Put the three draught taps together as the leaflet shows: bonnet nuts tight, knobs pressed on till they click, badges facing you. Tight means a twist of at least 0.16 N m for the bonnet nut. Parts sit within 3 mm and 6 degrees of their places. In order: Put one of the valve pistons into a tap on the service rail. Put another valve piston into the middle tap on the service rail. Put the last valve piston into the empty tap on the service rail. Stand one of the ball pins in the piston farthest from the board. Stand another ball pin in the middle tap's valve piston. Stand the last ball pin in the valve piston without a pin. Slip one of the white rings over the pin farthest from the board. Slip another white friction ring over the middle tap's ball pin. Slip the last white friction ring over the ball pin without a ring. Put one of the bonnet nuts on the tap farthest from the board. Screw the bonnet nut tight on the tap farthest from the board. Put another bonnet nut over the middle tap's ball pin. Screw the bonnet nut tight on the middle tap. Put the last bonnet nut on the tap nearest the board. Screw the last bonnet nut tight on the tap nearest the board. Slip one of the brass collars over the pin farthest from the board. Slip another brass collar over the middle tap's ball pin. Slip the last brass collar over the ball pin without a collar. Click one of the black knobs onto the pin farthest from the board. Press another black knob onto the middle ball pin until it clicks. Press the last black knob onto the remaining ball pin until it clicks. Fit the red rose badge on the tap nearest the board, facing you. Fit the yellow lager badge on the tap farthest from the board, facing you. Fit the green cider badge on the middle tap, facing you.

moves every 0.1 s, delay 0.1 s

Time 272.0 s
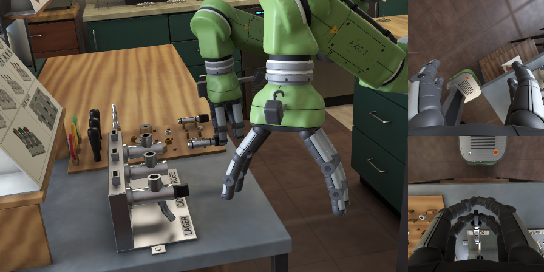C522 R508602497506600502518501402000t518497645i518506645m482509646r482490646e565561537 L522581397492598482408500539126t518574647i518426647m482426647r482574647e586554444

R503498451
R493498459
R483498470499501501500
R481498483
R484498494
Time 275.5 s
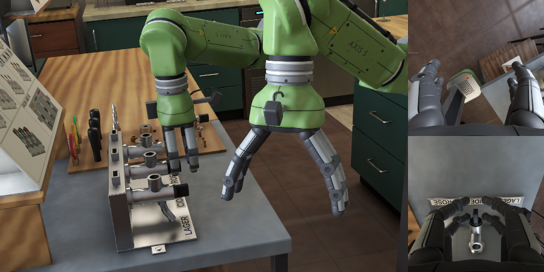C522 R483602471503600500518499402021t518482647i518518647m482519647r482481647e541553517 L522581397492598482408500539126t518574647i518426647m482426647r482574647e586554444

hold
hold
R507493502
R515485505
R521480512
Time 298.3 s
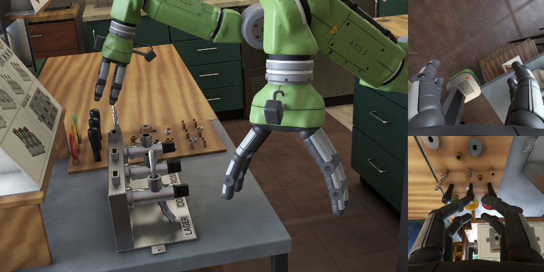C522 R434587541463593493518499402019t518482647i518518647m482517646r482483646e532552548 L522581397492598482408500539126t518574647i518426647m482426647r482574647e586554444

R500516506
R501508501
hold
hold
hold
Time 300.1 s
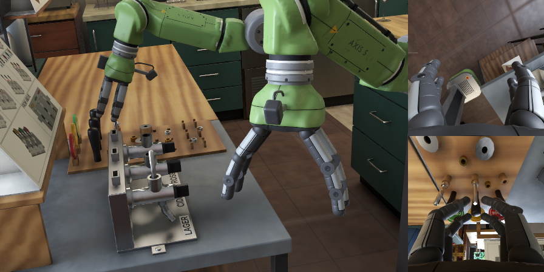C522 R434597542461592493517500401019t518482647i518518647m482517646r482483646e534555548 L522581397492598482408500539126t518574647i518426647m482426647r482574647e586554444

Rt500505500i500495500m500495500r500504500
hold
R501500500t500505500i500494500m500495500r500505500
Rt500505500i500494500m500495500r500505500
Rt500505500i500494500m500495500r500505500
Rt500500499i500499500m500495500r500505500
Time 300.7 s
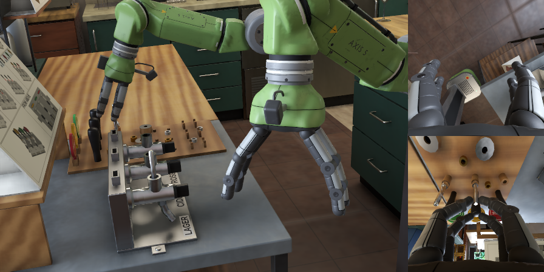C522 R434597542461592493517500401007t518489647i518511647m482511647r482489647e534555548 L522581397492598482408500539126t518574647i518426647m482426647r482574647e586554444

Rt500499499i500499499m500495500r500505500
Rt500502500i500497499m500498500r500503500
Rt500508498i500490496m500493497r500506497
Rt500513495i500483492m500486492r500513492
Rt500515493i500478489m500481490r500518490
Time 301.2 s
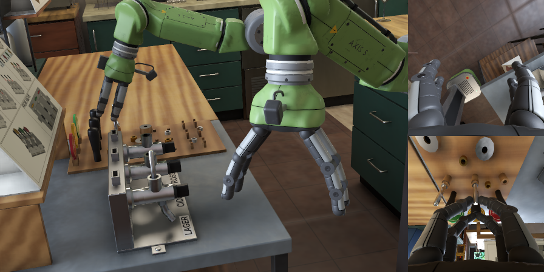C522 R434597542461592493517500401005t518490647i518510647m482506646r482494646e534555548 L522581397492598482408500539126t518574647i518426647m482426647r482574647e586554444

R502493500m500483490
R502483500
R502472497t500512494i500482491m500486492r500514493
R505462490t500508496i500488495m500492496r500508496
R510464478t500507497i500489496m500493497r500507497
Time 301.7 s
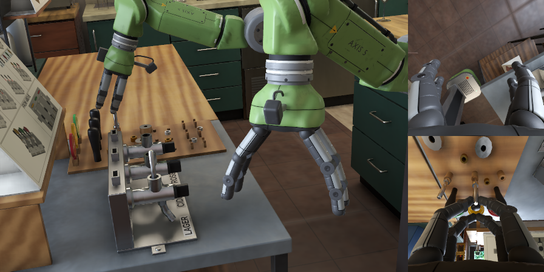C522 R435588541461592493517500401003t518491646i518510647m482505645r482494645e533553547 L522581397492598482408500539126t518574647i518426647m482426647r482574647e586554444

R514474464t500509497i500486495m500490496r500509496
R518482455t500511495i500484493m500488494r500512494
R519485451t500512494i500482491m500486493r500513493
R519485451t500513493i500480490m500484492r500515492
R519485452t500512495i500482492m500486494r500513494
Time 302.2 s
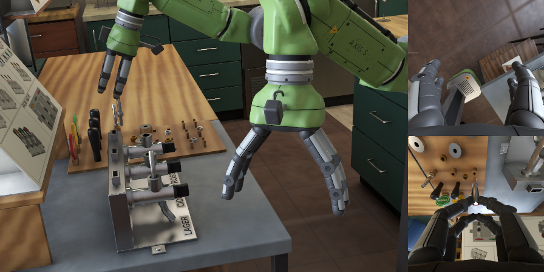C522 R443576519461592494517500401003t518491646i518509647m482505645r482494645e536552538 L522581397492598482408500539126t518574647i518426647m482426647r482574647e586554444

R520486452t500513494i500481491m500485492r500515493
R519486453t500512495i500483492m500487493r500513494
R519486453t500508497i500489495m500492496r500507497
R519486452t500507497i500490496m500494497r500506497
R519486452
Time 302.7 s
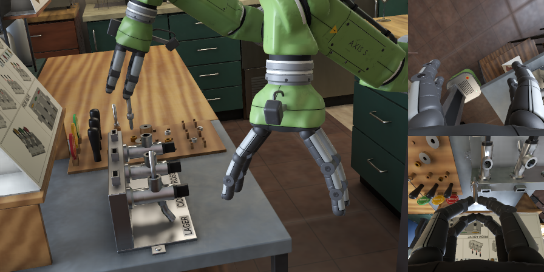C522 R454568493461592494517500401004t518490647i518510647m482505646r482494645e539549526 L522581397492598482408500539126t518574647i518426647m482426647r482574647e586554444

R519485453m500493497r500507497
R518491456
R516500462
R512509474
R506514489
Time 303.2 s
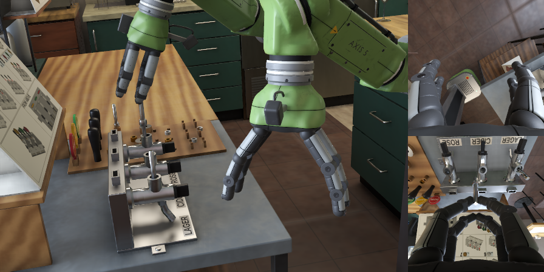C522 R464565469461592494517501401004t518490647i518510647m482506646r482494645e541546515 L522581397492598482408500539126t518574647i518426647m482426647r482574647e586554444

R502512498
hold
hold
hold
hold
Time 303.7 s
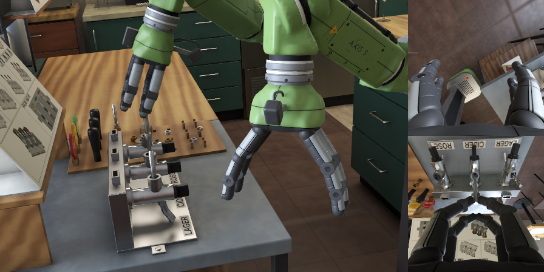C522 R464569467461592493517500401004t518490647i518510647m482506646r482494645e541547515 L522581397492598482408500539126t518574647i518426647m482426647r482574647e586554444

R501500501
hold
R500503503499500499500
R500508503498500498500
R500514503
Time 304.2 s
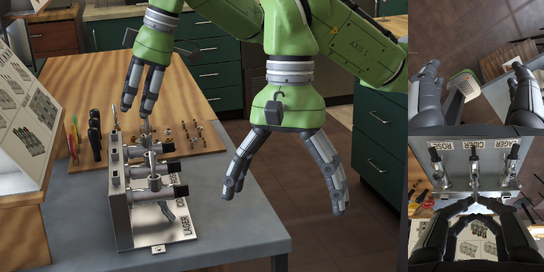C522 R464571467462592493517499401004t518490647i518510647m482506646r482494645e541548516 L522581397492598482408500539126t518574647i518426647m482426647r482574647e586554444

R500517502
R501516502
R501510501
R502505501
hold
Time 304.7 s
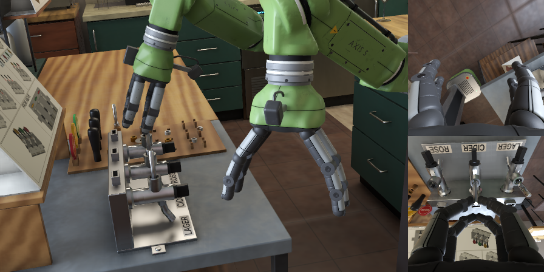C522 R464578468463593492517498401004t518490647i518510647m482506646r482494645e543551517 L522581397492598482408500539126t518574647i518426647m482426647r482574647e586554444

hold
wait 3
R501499502
hold
hold
hold
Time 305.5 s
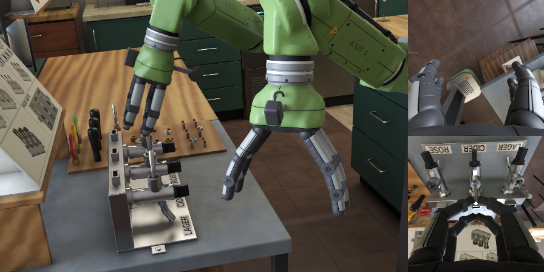C522 R464579468463592492517498401004t518490647i518510647m482506646r482494645e543551517 L522581397492598482408500539126t518574647i518426647m482426647r482574647e586554444

R501504501
R501509501t500506498i500492497m500495498r500505498
R501507501t500502499i500497499m500498499r500502499
Rt500499500i500501500m500501500r500499500
Rt500499500i500501500m500501500r500499500
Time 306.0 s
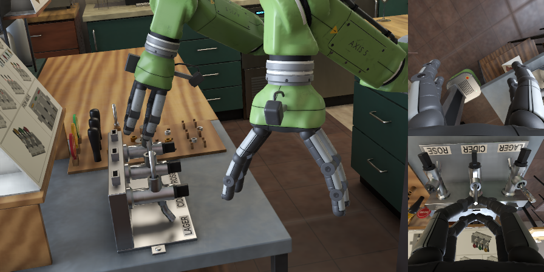C522 R464581468463592492517498401005t518489647i518510647m482506646r482493646e543552518 L522581397492598482408500539126t518574647i518426647m482426647r482574647e586554444

Rt500498500i500502500m500502500r500498500
Rt500498500i500502500m500502500r500498500
Rt500495500i500506500m500507500r500494500
Ri500506499m500508500r500492500
Rt500497500m500507501r500493501
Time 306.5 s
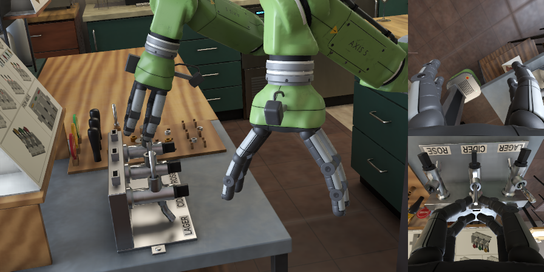C522 R464581468463592492517498401015t518485647i518515647m482511646r482489646e543552518 L522581397492598482408500539126t518574647i518426647m482426647r482574647e586554444

Ri500502500
hold
Rm500502500
Ri500499500m500501500
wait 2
R501488502
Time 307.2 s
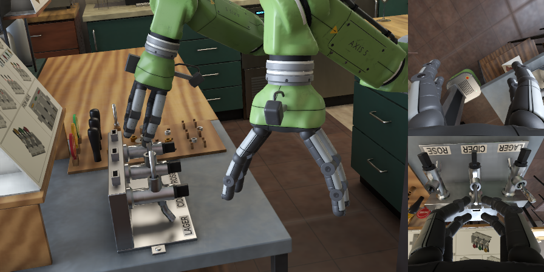C522 R464581468463592492517498401019t518483647i518517647m482517647r482483646e543552518 L522581397492598482408500539126t518574647i518426647m482426647r482574647e586554444

R500478504
R496476515
R492479527
R488490540
R485502548
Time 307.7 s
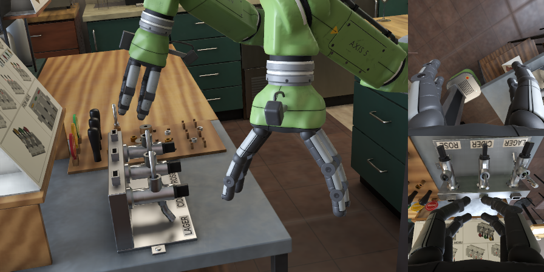C522 R460571478463592492517498401019t518483647i518517647m482517647r482483646e541550522 L522581397492598482408500539126t518574647i518426647m482426647r482574647e586554444

R484507551
R484506551
R484506551
R484507551501500501500
R484507551
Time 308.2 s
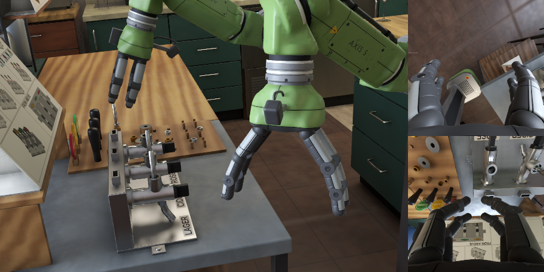C522 R450576506462592492517498402019t518483647i518517647m482517647r482483647e539553534 L522581397492598482408500539126t518574647i518426647m482426647r482574647e586554444

R485507551
R485506551
R484506550
R484506550
R484507550
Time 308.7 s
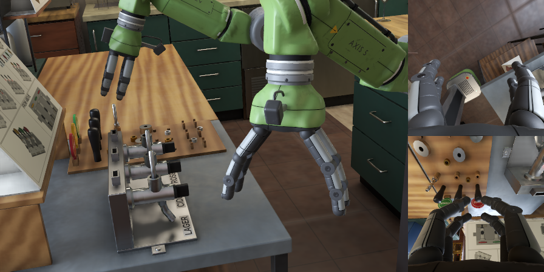C522 R441579531463592492517498402019t518483647i518517647m482517647r482483647e536553543 L522581397492598482408500539126t518574647i518426647m482426647r482574647e586554444

R485506550
R485507549501500501500
R487513543
R490520535
R495521520
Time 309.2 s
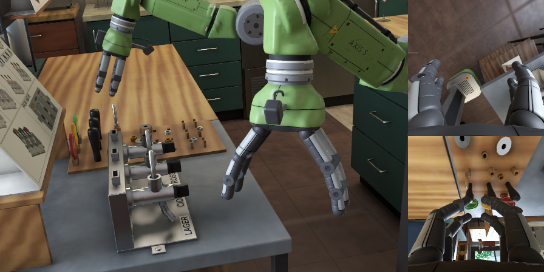C522 R432587558462592492518499402019t518483647i518517647m482517647r482483647e529550555 L522581397492598482408500539126t518574647i518426647m482426647r482574647e586554444

R499517507
R501509500
hold
hold
hold
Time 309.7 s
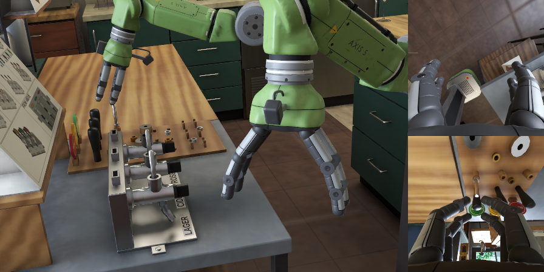C522 R431592560462592493517499402019t518483647i518517647m482517647r482483647e530551556 L522581397492598482408500539126t518574647i518426647m482426647r482574647e586554444

hold
hold
R501499499
R501499498
hold
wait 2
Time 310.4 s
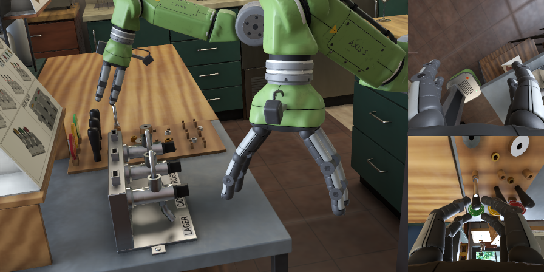C522 R431592560462592493517499402019t518483647i518517647m482517647r482483647e530551555 L522581397492598482408500539126t518574647i518426647m482426647r482574647e586554444

R502505500
R503510500501501500500
R502511500
R501509499
R502505499
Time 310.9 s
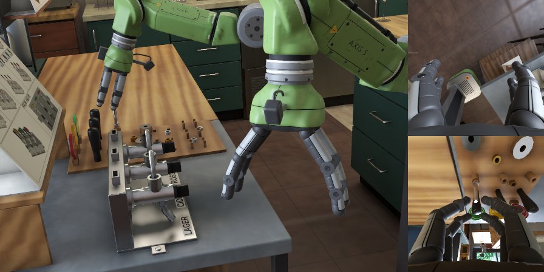C522 R431596559462592494517500401019t518483647i518517647m482517647r482483647e531553555 L522581397492598482408500539126t518574647i518426647m482426647r482574647e586554444

hold
R501499501
Rt500504500i500496500m500497500r500503500
Rt500506500i500494500m500495500r500505500
Rt500506500i500494500m500495500r500505500
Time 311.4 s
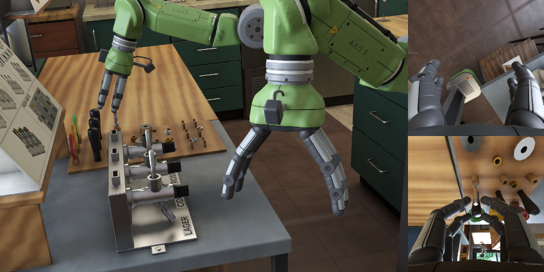C522 R431597560462592494517500401012t518486647i518514647m482515647r482485647e531553555 L522581397492598482408500539126t518574647i518426647m482426647r482574647e586554444

Rt500506500i500494500m500495500r500505500
Rt500506499i500494499m500495500r500505500
Rt500501499i500499499m500495500r500505500
Rm500494500r500505500
Rt500504498i500495498m500498499r500501499
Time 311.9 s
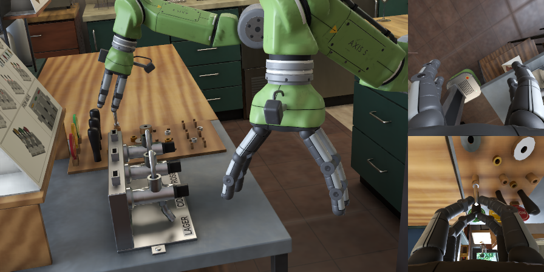C522 R431597560462592494517500401007t518489647i518512647m482508647r482493647e531553555 L522581397492598482408500539126t518574647i518426647m482426647r482574647e586554444

Rt500509497i500488496m500492496r500507496
Rt500514494i500481492m500486492r500514492
Rt500516493i500477489m500483490r500518491
R501497500
R501490500
R501482499t500510495i500483492m500490495r500511495
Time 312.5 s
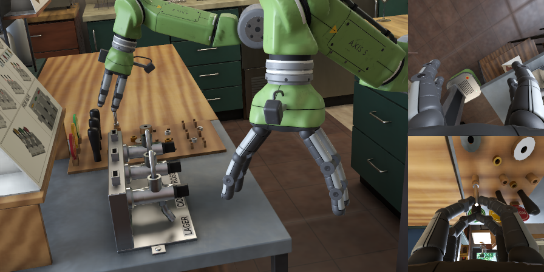C522 R431596560462592494517500401003t518492647i518511647m482505645r482494645e531552555 L522581397492598482408500539126t518574647i518426647m482426647r482574647e586554444

R501473496t500507498i500488496m500494498r500506498
R501469490t500507497
R500477477t500508497i500487495m500493497r500507497
R499489465i500488495m500493497r500506497
R499496458
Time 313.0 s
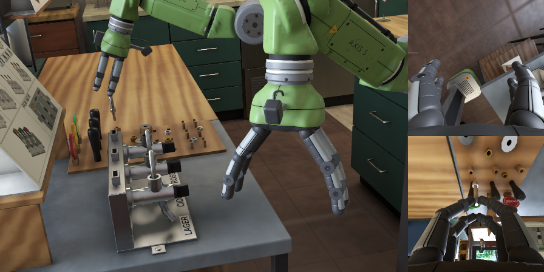C522 R431584552462592494517500401004t518491647i518511648m482506646r482494646e529550551 L522581397492598482408500539126t518574647i518426647m482426647r482574647e586554444

R499500456
R499509463
R499516473
R500516485t500509496i500486494m500492496r500508496
R501512495t500511495i500484493m500490495r500510495
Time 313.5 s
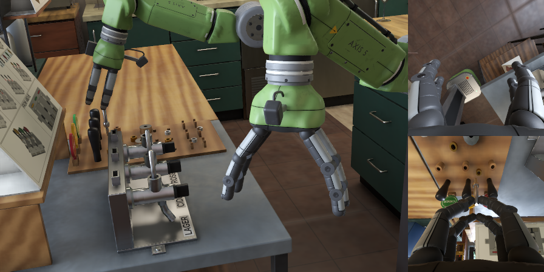C522 R430588533462592494517501401004t518491647i518511648m482506646r482494645e529550544 L522581397492598482408500539126t518574647i518426647m482426647r482574647e586554444

R502507500t500509496i500486494m500492496r500508496
R502502501t500508497i500488495m500494498r500506498
hold
Rm500494497
hold
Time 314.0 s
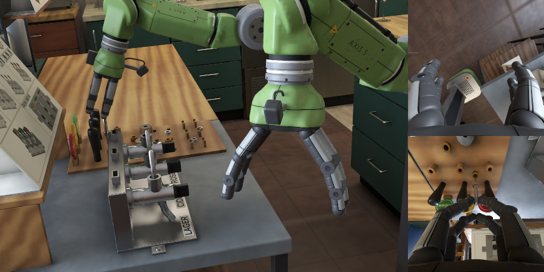C522 R430591533462592494517500401004t518491647i518511648m482506646r482494646e529551544 L522581397492598482408500539126t518574647i518426647m482426647r482574647e586554444

R501503502499500500500
R501507503497500499500
R501507503
R501506502
R502506500
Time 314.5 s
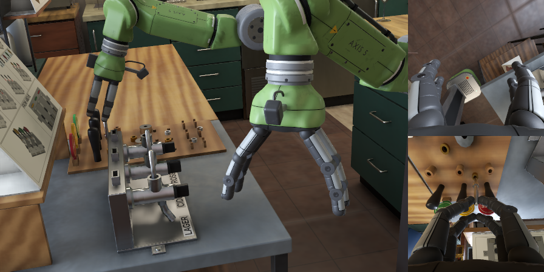C522 R430594533463592491517498401004t518491647i518511648m482506645r482494646e529552545 L522581397492598482408500539126t518574647i518426647m482426647r482574647e586554444

R503505500
R508502502
R514500505
R516499508
R516499511
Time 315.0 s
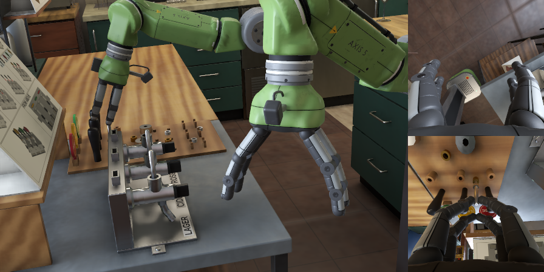C522 R434596535463592491517498401004t518491647i518511648m482506645r482494646e534555546 L522581397492598482408500539126t518574647i518426647m482426647r482574647e586554444

R514499511
R511500508
R506500504
hold
hold
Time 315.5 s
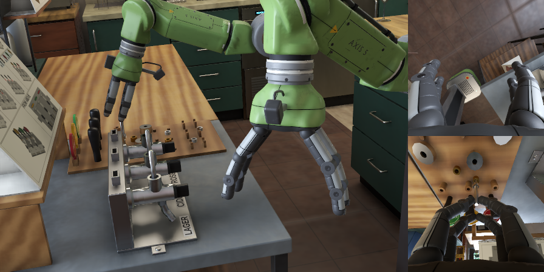C522 R439596539462592491517498401004t518491647i518511648m482506645r482494646e538557547 L522581397492598482408500539126t518574647i518426647m482426647r482574647e586554444

R502490500
R503481502
R510475507t500509496m500492497r500507497
R518475512t500508496m500493497
R528482520501499500500
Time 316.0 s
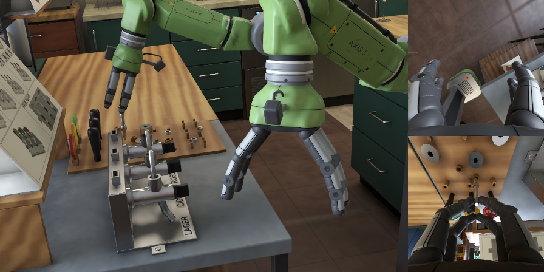C522 R442588541462592491517498401004t518491647i518511648m482506646r482494646e539557548 L522581397492598482408500539126t518574647i518426647m482426647r482574647e586554444

R536491525t500510495i500485493m500491495r500509495
R540497527501500500500t500511495i500483492m500489494r500511494
R539500527501500500500t500512494i500481491m500487493r500513493
R532508522501500500500t500514494i500480490m500485493r500515493
R523517516t500515493i500478489m500483492r500516492
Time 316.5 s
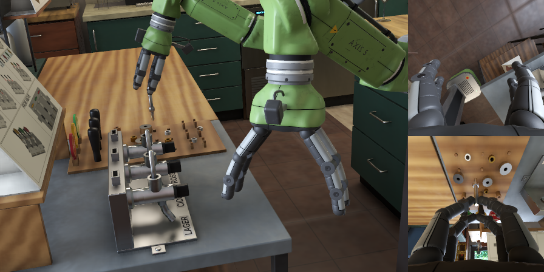C522 R461585555461592493517499402003t518492647i518511647m482506645r482495645e555562552 L522581397492598482408500539126t518574647i518426647m482426647r482574647e586554444

R513518509t500513494i500481491m500486494r500513494
R505515503t500508496i500487494m500492497r500508497
R501508501t500507497i500489495m500494497r500506498
Rm500494497
hold
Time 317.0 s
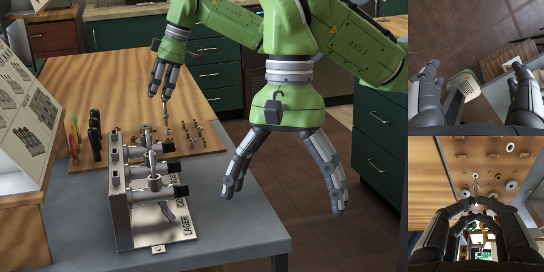C522 R465592558462592493517500402004t518491647i518511647m482506646r482494646e560565552 L522581397492598482408500539126t518574647i518426647m482426647r482574647e586554444

hold
R501504500
R501510501499500500500
R501510501
R501507501
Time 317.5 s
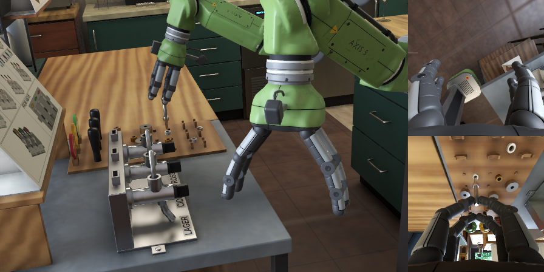C522 R465595558462592492517499402004t518491647i518511647m482506646r482494646e560565553 L522581397492598482408500539126t518574647i518426647m482426647r482574647e586554444

R505504500
R508501501
R507499501
hold
hold
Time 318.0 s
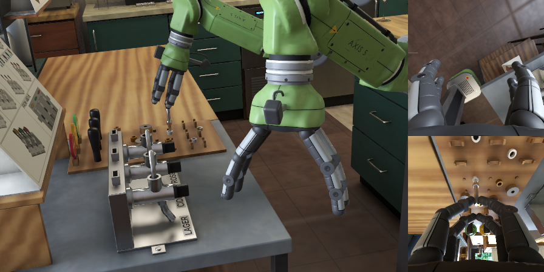C522 R467597558462592492517499402004t518491647i518511647m482506646r482494646e563566552 L522581397492598482408500539126t518574647i518426647m482426647r482574647e586554444

hold
R502489500
R506478501
R520478502i500487495m500493497r500508497
R535484504t500510496i500485494m500491496r500510496
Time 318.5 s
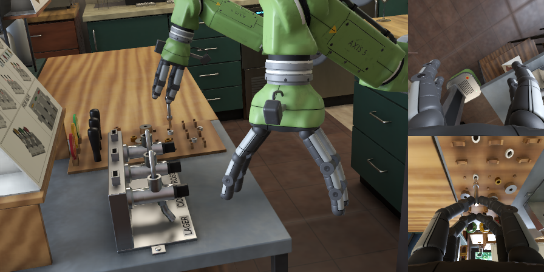C522 R469591559461592492517499402004t518491647i518511647m482506646r482494646e564565552 L522581397492598482408500539126t518574647i518426647m482426647r482574647e586554444

R542491505501500500500t500508497i500487495m500493497r500507497
R541499504t500510496i500485494m500491496r500509496
R527508503t500511495i500483493m500489495r500511495
R511514501t500512494i500481491m500487493r500513493
R502511501t500511495i500483493m500489495r500511495
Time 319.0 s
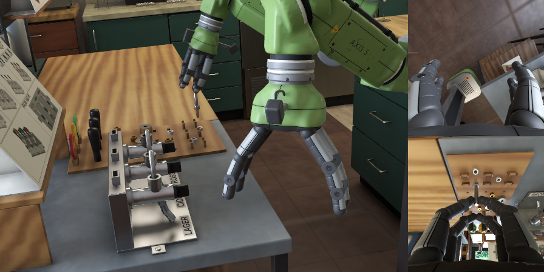C522 R487590561461592493517500402003t518492647i518511647m482506646r482494646e579567550 L523581397492598482408500539126t518574647i518426647m482426647r482574647e586554444

Rt500507497i500489495m500494497r500506497
hold
R502499500
Ri500488495
hold
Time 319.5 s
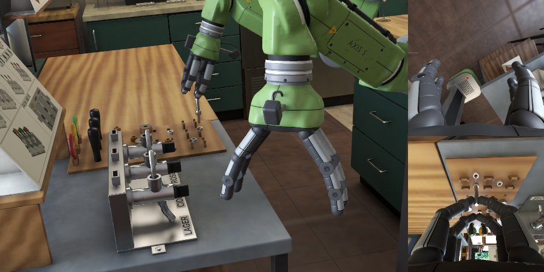C522 R487592561461592493517500402004t518491647i518511647m482506645r482494645e579567550 L522581397492598482408500539126t518574647i518426647m482426647r482574647e586554444

R501502500
R500507500499500499500
R500510500
R500509500
R504506501
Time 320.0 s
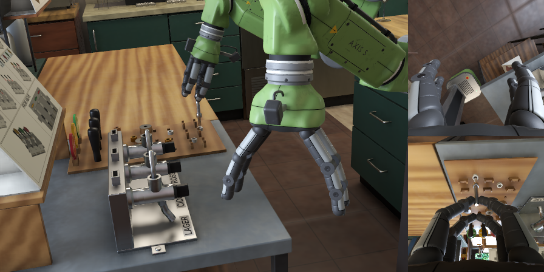C522 R487596561462592492517499402004t518491647i518511647m482506645r482494645e580568550 L522581397492598482408500539126t518574647i518426647m482426647r482574647e586554444

R508502502
R510499502
R510499501
R507499501
hold
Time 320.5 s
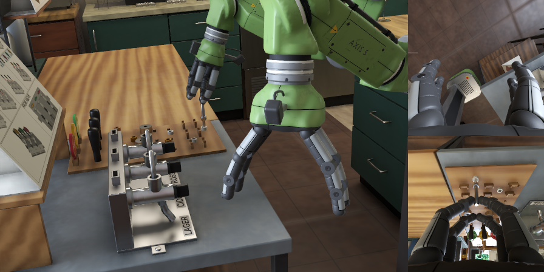C522 R490597562462592492517499402004t518491647i518511647m482506645r482494645e583568549 L522581397492598482408500539126t518574647i518426647m482426647r482574647e586554444

R501500501
hold
hold
hold
R502491500
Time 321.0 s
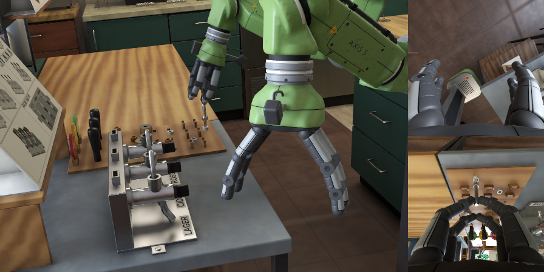C522 R491597562462592492517499402004t518491647i518511647m482506645r482494645e583568549 L522581397492598482408500539126t518574647i518426647m482426647r482574647e586554444

R501482498
R497479489
R492481479
R488486470
R487492464501499501500
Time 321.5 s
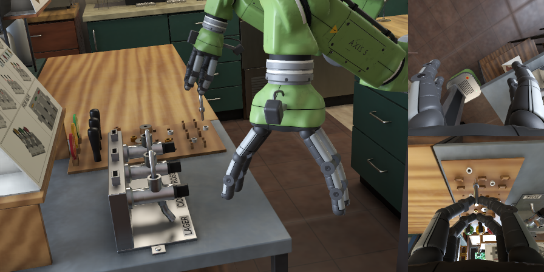C522 R487588554462592493517499401004t518491647i518511647m482506645r482494645e579566550 L522581397492598482408500539126t518574647i518426647m482426647r482574647e586554444

R488500466
R492507474t500509496i500486494m500491496r500508496
R496511486t500510495i500484493m500489495r500510495
R499511495t500511495i500482492m500487494r500512494
R501507500t500510495i500484493m500489495r500510495
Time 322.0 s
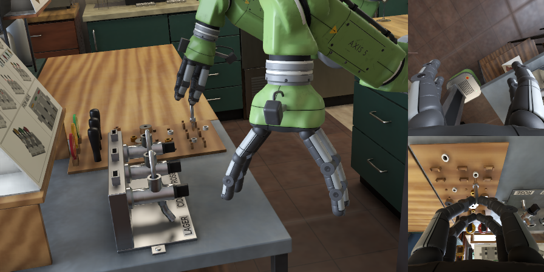C522 R483592542462592493518500402003t518492647i518511647m482506645r482495645e577567549 L522581397492598482408500539126t518574647i518426647m482426647r482574647e586554444

R501502501t500507497i500488495m500494497r500506497
hold
hold
R500504501499500500500
R499510502498500500500
